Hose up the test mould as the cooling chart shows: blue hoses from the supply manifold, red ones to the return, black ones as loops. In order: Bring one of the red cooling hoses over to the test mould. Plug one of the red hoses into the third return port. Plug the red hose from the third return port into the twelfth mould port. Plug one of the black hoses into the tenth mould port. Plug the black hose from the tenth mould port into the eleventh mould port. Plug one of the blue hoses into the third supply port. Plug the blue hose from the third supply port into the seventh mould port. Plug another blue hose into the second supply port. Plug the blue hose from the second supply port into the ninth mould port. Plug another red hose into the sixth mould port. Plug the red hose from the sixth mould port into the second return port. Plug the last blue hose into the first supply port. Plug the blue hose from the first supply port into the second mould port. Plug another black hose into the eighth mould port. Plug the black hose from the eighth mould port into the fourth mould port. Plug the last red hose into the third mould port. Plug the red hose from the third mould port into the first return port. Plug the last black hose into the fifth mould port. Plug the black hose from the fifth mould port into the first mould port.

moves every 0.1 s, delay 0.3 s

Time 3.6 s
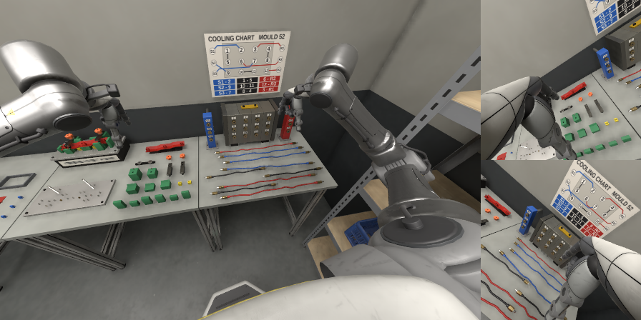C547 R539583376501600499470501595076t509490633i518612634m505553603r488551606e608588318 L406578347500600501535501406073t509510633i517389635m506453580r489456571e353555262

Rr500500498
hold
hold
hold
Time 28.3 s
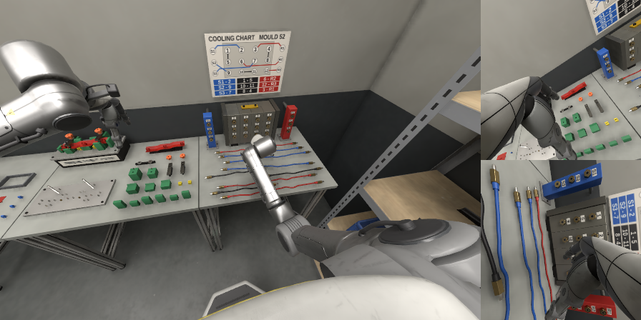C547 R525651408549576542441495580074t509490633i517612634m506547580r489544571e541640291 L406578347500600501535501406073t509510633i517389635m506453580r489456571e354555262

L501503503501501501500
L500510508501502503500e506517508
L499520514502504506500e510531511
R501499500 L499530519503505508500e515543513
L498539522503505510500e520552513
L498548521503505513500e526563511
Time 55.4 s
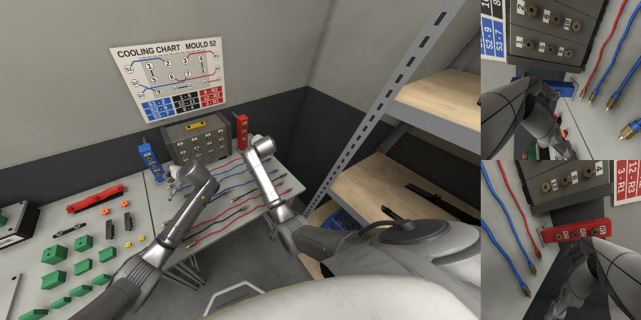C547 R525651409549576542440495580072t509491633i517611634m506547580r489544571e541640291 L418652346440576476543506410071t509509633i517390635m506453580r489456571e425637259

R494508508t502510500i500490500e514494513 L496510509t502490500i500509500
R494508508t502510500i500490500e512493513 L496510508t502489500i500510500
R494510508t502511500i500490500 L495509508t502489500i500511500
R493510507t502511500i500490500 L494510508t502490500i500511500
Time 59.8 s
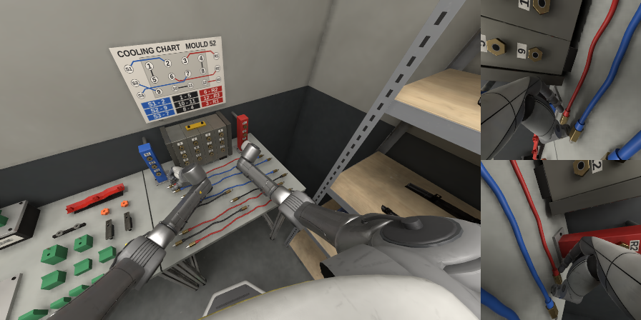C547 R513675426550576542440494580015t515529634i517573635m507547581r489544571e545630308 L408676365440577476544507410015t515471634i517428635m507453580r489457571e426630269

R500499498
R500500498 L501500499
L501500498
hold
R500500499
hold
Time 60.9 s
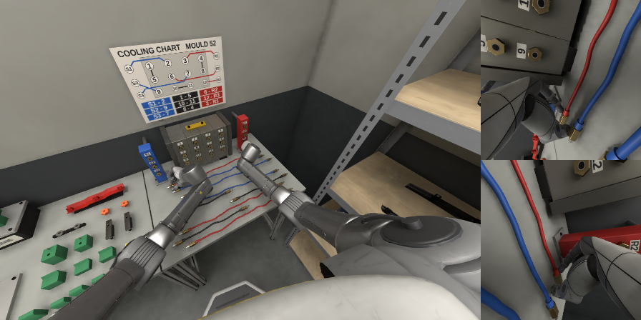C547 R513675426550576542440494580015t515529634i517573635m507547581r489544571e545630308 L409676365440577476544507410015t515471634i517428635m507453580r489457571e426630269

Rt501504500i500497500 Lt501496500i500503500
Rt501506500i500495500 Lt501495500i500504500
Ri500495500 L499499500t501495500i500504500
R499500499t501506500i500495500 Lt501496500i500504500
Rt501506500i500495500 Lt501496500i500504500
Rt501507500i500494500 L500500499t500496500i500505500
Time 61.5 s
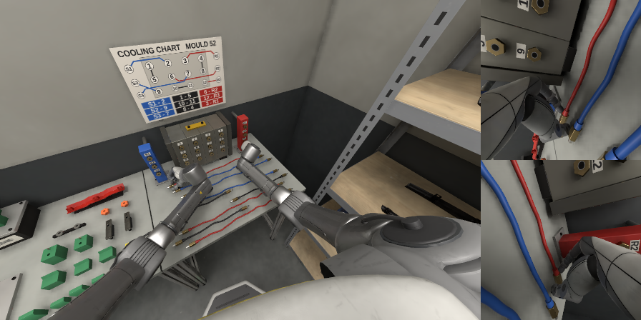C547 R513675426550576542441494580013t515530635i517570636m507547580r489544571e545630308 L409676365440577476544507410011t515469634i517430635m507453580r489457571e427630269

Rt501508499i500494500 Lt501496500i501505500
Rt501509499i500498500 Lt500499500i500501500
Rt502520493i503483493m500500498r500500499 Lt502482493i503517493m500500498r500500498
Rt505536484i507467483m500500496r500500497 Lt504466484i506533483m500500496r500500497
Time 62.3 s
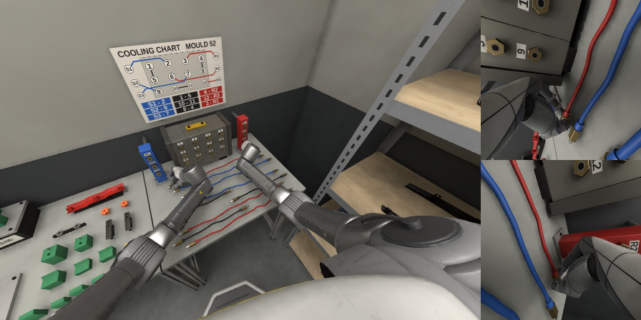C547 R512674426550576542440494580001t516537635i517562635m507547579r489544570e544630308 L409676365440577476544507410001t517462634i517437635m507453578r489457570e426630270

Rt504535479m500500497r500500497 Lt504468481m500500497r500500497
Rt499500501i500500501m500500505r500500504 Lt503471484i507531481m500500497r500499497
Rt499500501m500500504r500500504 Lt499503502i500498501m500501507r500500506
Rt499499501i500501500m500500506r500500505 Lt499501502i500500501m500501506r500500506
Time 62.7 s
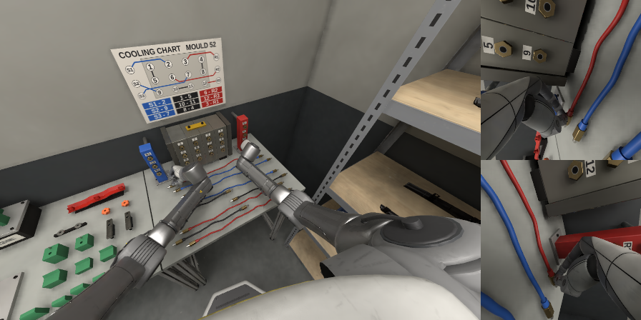C547 R512673427550575543440493580000t518547631i518556633m507547574r489544566e544630310 L408674367440576477544508410000t518453630i518443633m507452574r489457565e426629272

Rt500503500i501496499m500500501r500500501 Lm500500504r500500504
Rt500503500m500500499 Lt499500501i500502499
Rt500503500r500500499 Lt499499500i500503498m500500499
Rt500503499r500500499 Lt499499500m500500499r500500499
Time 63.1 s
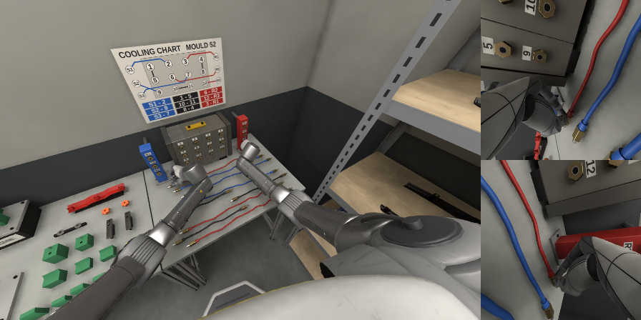C547 R511673427550575543440493580000t518545632i518559635m507547579r489543570e544630311 L409674367440576477544508410000t518454632i518440635m507453578r489456569e426629272

Lt499499500
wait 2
R505505494 L500504493
R508500489 L503499488
R510495485 L506494485
R511491484 L507490484t499500500
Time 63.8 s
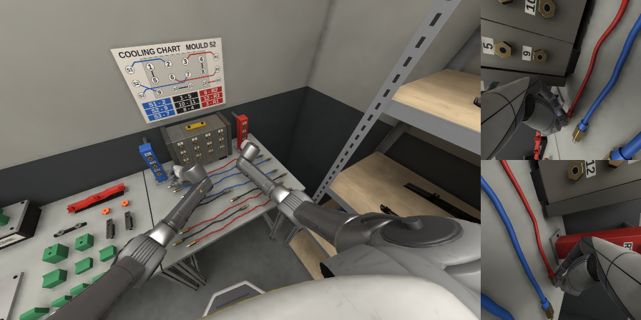C547 R511672427550575543440494580000t518546632i518559635m507547578r489543569e544630311 L409674367440577477544507410000t518453632i518440634m507453577r489456568e426629272

R510487483t500504499i501494498m500500499r500501499 L508486484t499499500
R508485484t500505499 L507486483t500498499i501504499m500500499
R500499499t499496502i499501501m500500503r500500503 L499499499500500500500t500496499i501505499
R496504506t500500502i500498501r500499503 Lt500495499i501506499m500500499r500500499
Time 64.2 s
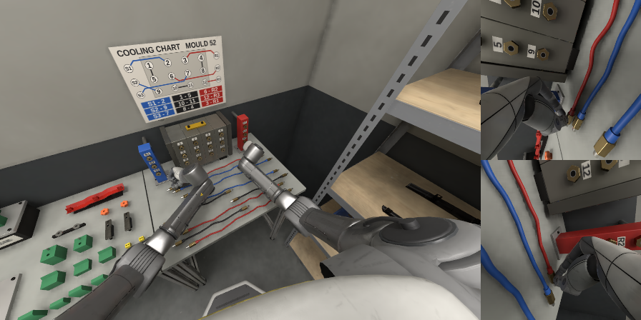C547 R516670420549576542440494580000t518545633i518558635m507547577r489543569e549633303 L412671359440577477544507410000t518454632i518440634m507453577r489456568e426632265

R496504505500500500500t500502501i500496500 Lt500494498i501507498m500500499
Rt502520492i504479491m500500499r500500499 Lt500493497i501508497
Rt504530486i506470485m500500496r500500497 L501498497t500491497i501510497m500500499
Rt505539478i508462477r500500497 Lt499505502i499496502m500500505r500500504
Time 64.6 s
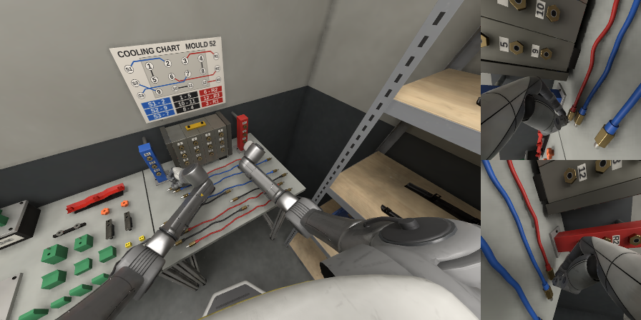C547 R516669420550576542441494580000t517543635i518558636m507547580r489543571e550634303 L412671359440577477544507410000t518454633i518441634m507453576r489456568e426633265

Rt506545472i510456470m500500497r500500497 Lt500502502i500499501m500500502
Rt506545472m500500497r500500497 Lt499504502i499496502m500500502
Rt506544473m500500497r500500497 Lt497514503i498483503m500500502r500500501
Rt506543473m500500497r500501497 Lt495531503i499470503
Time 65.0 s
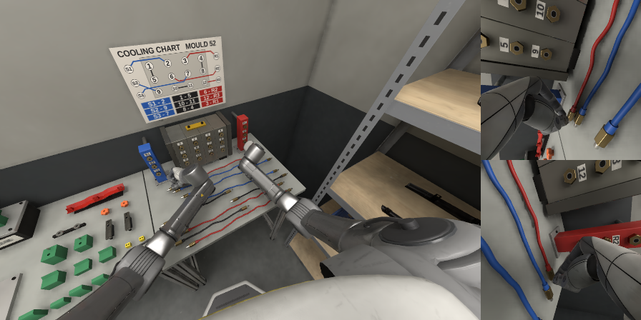C547 R516669419549576543440494580000t518546634i518556635m507547576r489543568e550634303 L412670359440577477544507410000t518456634i517440635m507453578r489456569e426633265

Rt506540475i510456471m500500497r500501497 Lt493539501i498460499
Rt505537478i509457474m500500497r500501497 Lt495536497i500470497
Rt505538477m500500497 Lt496526495i500481496
Rt505537478m500501498r500501498 Li501489497
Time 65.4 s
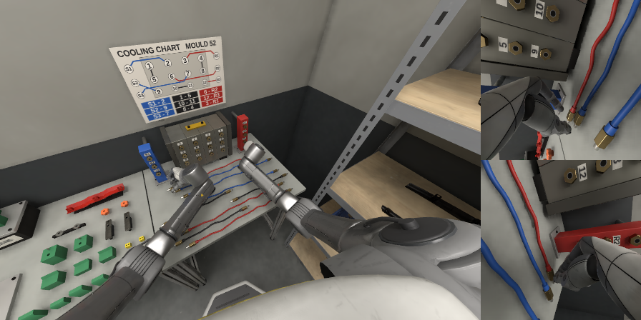C547 R516669419549576543440494580000t518549633i518558636m507547573r489544564e550634303 L412671359440577477544507410026t514477638i516417639m507453580r489456571e426633264

Rt504534481i508460477r500502499 Lt499506498
Rt504533482i508461478r500501500
Rt503531484i507464481
Rt502524489i505472487
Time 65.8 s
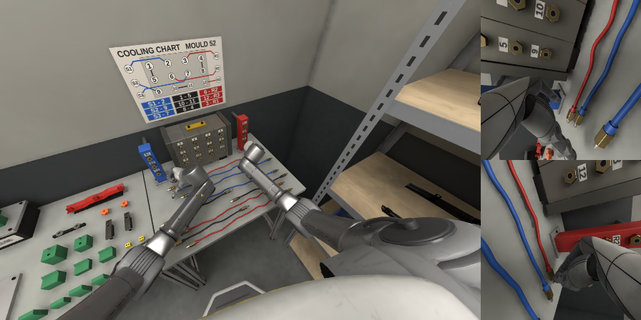C547 R516669419549576543440494580000t518549633i518558636m507548569r489545561e550634303 L412671359440577477544507410070t509509633i516393636m507453581r489456571e426633264

Rt499510496i501493497m500500502r500500501
Rt494476503i498528503m500499506r500499504
Rt492452501i497545501m500500506r500499506
Rt492455501i497548498m500501505r500499506
Rt495468497i500529496m500501504r500499505
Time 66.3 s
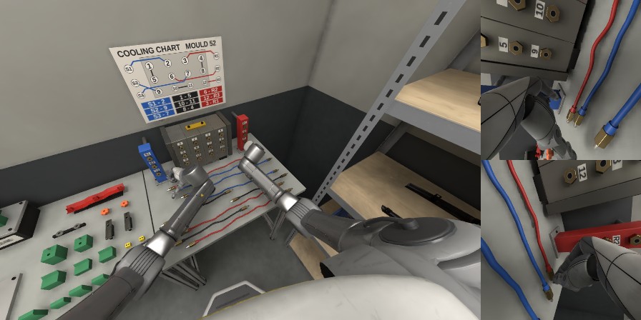C547 R516669419549576543440494580000t518547634i518557636m507548570r489546562e550634303 L412671359440577477544507410072t509510633i516389635m507453581r489456571e426633264

Rt497482496i501514496m500499505r500499504
hold
Rt500497499i501502499 Lt500497501i500501500
Rt501504500i501498500 Lt501493501i500504501
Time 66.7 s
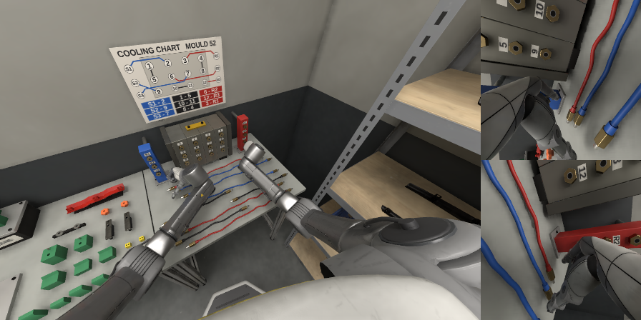C547 R516669419549576543440494580059t510501636i515604636m507548577r489544569e550634303 L412671359440577477544507410072t509510633i516389635m507453581r489456571e426633264

R499499500t501509501i500496500 L499499500t502490501i500507500
R499499501t502510500i500494499 L498499501t502489500i500507499
R498498502t502510500 L498499501t502490500i500506499
R498498502t502510497i500497498 L498500501t502490496i500507499
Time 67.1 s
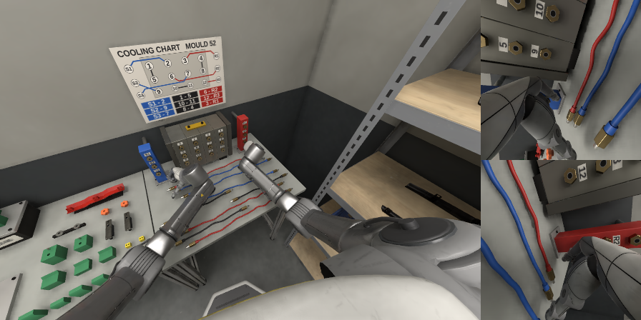C547 R516669419549576543440494580067t509493634i517605636m507547580r489544571e550634303 L412671359440577477544507410067t509507634i516394636m507453581r489456571e426633264

R498498502t502510494i499496499 L498499501t502490493i500508496
R498499501t503510491i500493496 L498499501t503490490i500510493
R498498501t503510491i500490493 L498499501t502490491i500510490
R498498502t502510494i500490490 L498499502t502490495i500509492
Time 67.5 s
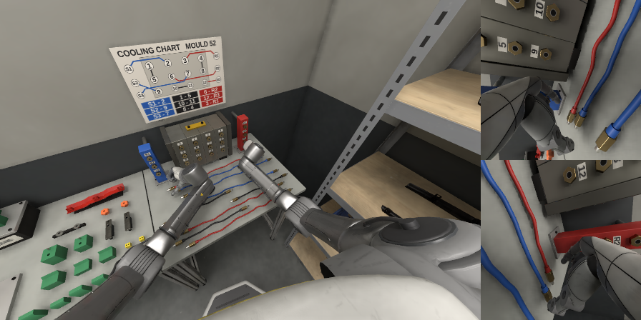C547 R515669421549576543440494580050t511506633i517598636m507547580r489544571e550633304 L411671360440577477544507410049t512493633i516403635m507453581r489456571e426633265

R498499502t502509498i500491492 L498499502t502492498i501509495
R498499502t501506499i501491495 L498499501i501510499
R498499501i501490499 L498499501i501505500
R498498501i500494500 L498498501t500498500i500505500
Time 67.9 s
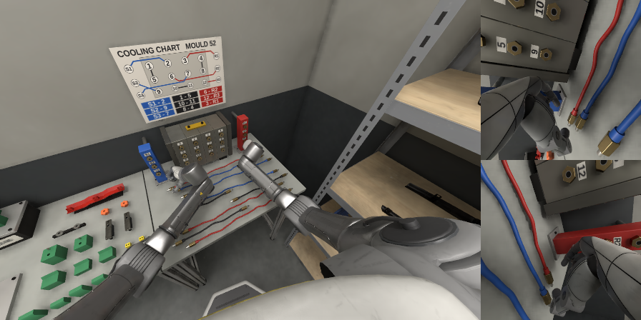C547 R515669422549576543440494580030t515520623i516586628m507547580r489544571e549633305 L411671361440577477544507410028t515479622i516417625m507453581r489456571e426632266

R497499502t500502500i500495500 L498499502t500497500i500503500
R498499502t500503500 L498499501t500500499i501507498m500500499
R498499502t499500499i501494498m500500499r500500499 L498499501t500501500i500501500m499500500
Rt500509497i502488495m500500497r500500497 Lt500498500
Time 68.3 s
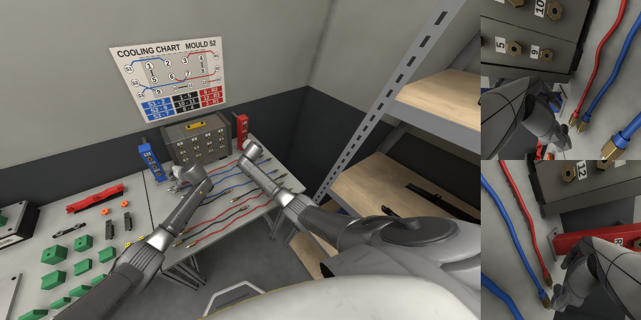C547 R514669423549576543440494580019t516525622i517575624m507547580r489544571e548632306 L410671362440577477544507410019t516475622i517425624m507453581r489456571e426632267

Rt500502500i500502500m500501500r500499500 L499499500t501492499i501506498m500500499r500500499
R499498500t500501501i499506502m500500501r500500501 Lt500500501i500499500m500500499
Ri499507503r500500502 Lt500500501m500500501r500500501
Ri499505501 Lm500500501r500500501
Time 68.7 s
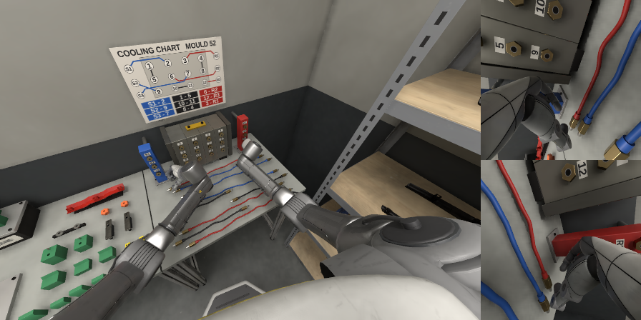C547 R513669424549576543440494580013t516528621i519567622m507547579r489544570e547631307 L409671363440577477544507410017t516474622i518429623m506453580r489456571e426631268

L499499499
Ri499505500
hold
R499497499i499505501
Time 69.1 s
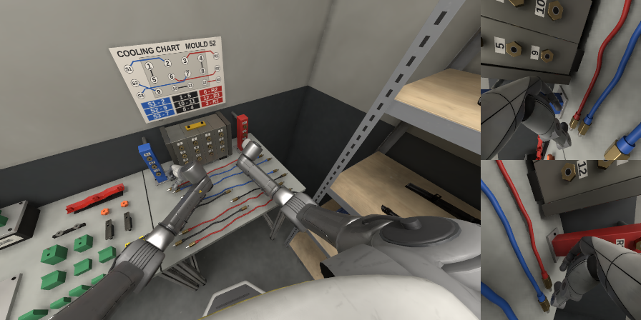C547 R513670424549576543440494580013t516529622i518570623m507547580r489544571e547631307 L409671363440577477544507410015t516471623i518428623m507453580r489456572e426631268

R499497498i499505501
R500497496
R500497494
R501497494
hold
Ri500498499
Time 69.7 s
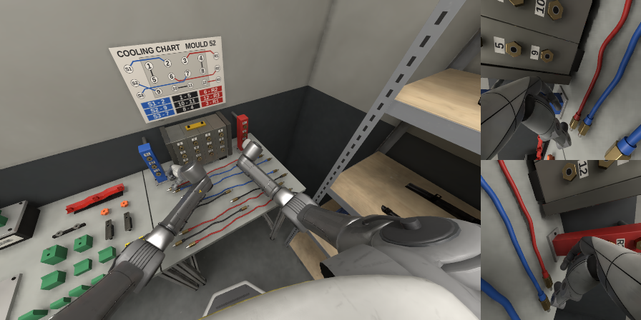C547 R514670423549576543440494580015t516529622i517574624m507547580r489544571e547631306 L409671363440577477544507410015t516471623i518428623m507453580r489456572e426631267

Ri500497499
hold
hold
Ri500499500 L498500497499500500500
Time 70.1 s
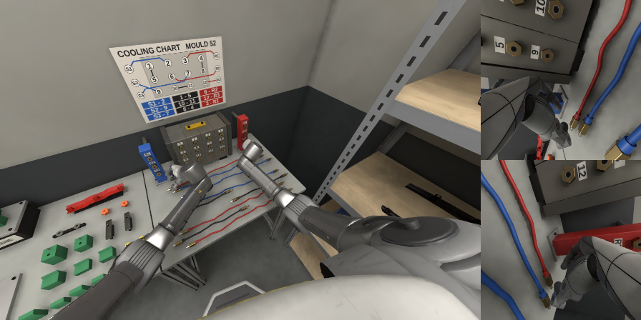C547 R514669422549576543440494580015t516529622i517574623m507547580r489544571e548632305 L409671363440577477544507410015t516471623i518428623m507453580r489456572e426631268

L497501496499499500500
L496501495
L496501495500499500500
L495501495499499500500
L495501495499498499500
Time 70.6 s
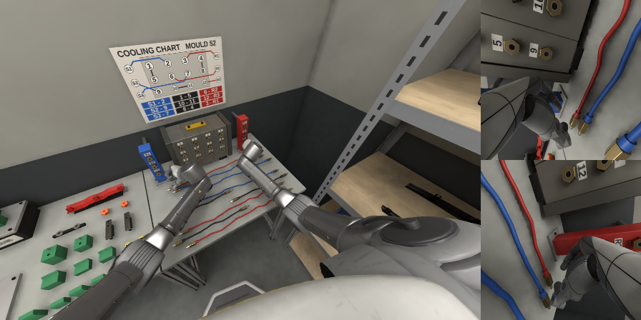C547 R514669422549576543440494580014t516529622i518573623m507547580r489544571e548632305 L408671362440576475545506411015t516471623i518428623m507453580r489456572e426631267

L495501495
L495501495500498500500
L494502495
L495502495499498500500
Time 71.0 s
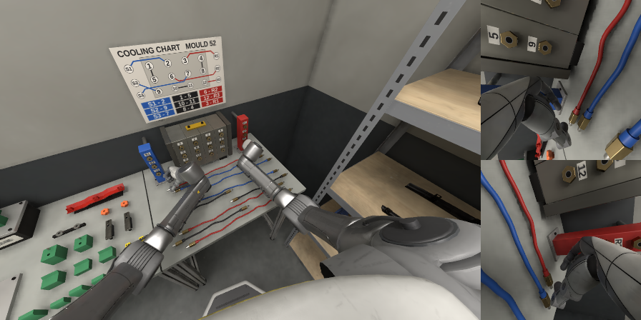C547 R514669422549576543440494580014t516529622i518573623m507547580r489544571e548632305 L407672361442577474546505411015t516471623i518428623m507453580r489456572e425631267

L495502495
L495501496499499499500
L495502496
L496502496500499500500
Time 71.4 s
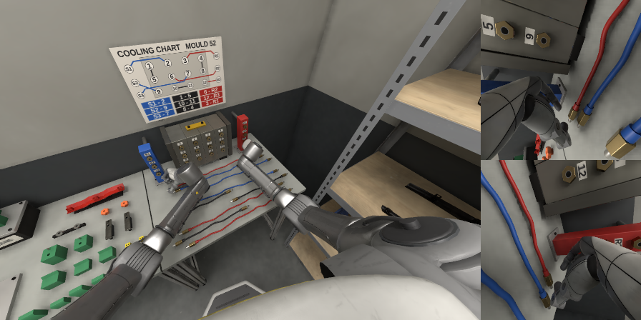C547 R514669422549576543440494580014t516529622i518573623m507547580r489544571e548632305 L405673359442576472548504413015t516471623i518428623m507453580r489456572e424632266

L496503496500498500500
L496504496
L497504497
L498505498499500500500
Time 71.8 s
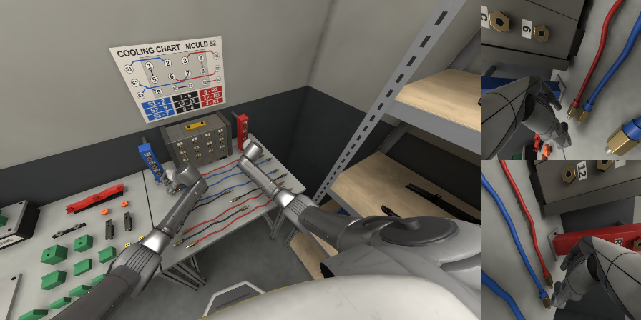C547 R514669422549576543440494580014t516529622i518573623m507547580r489544571e548632305 L403674358443577470549503413015t516471623i518428623m507453580r489456572e424632265

L499504498
L500505498
L500505498
L500505499
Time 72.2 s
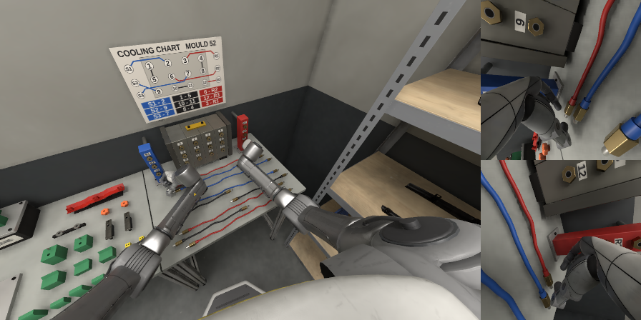C547 R514669422549576543440494580014t516529622i518573623m507547580r489544571e548632305 L402676357443576469550502414015t516471623i518428623m507453580r489456572e424632265

L500504499
L500503499
L500499499
hold
